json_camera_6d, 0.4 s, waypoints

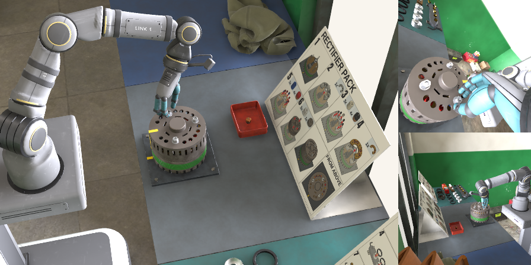R -80 -62 1549, 2 65 76, -60 62 -51, 21, tips 13 23 104, 20 56 105, 5 56 105. Base. Camera 1279, -2 -65 -76
{"arm": {"position": [-0.080, -0.062, 1.549], "rotation": [0.798, 0.449, -0.401, -0.602, 0.617, -0.507], "gripper": 0.021, "thumb": [0.013, 0.023, 0.104], "index": [0.020, 0.056, 0.105], "middle": [0.005, 0.056, 0.105]}, "base": [0.000, 0.000, 0.000]}

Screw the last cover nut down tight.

{"arm": {"position": [-0.080, -0.067, 1.545], "rotation": [0.999, -0.041, 0.009, 0.037, 0.762, -0.646], "gripper": 0.021, "thumb": [0.012, 0.022, 0.104], "index": [0.020, 0.057, 0.106], "middle": [0.006, 0.057, 0.105]}, "base": [0.000, 0.000, 0.000]}
